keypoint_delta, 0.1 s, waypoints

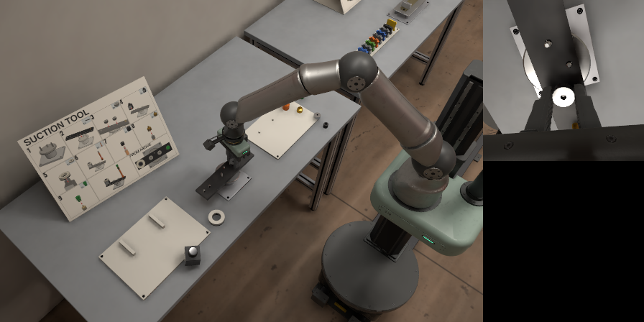R -11 1165 849, 0 100 0, -62 0 78, 24. Base. Camera 1249, 1 81 59, 100 -1 0

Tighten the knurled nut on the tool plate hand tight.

R500499501481500501523501499 B500500500
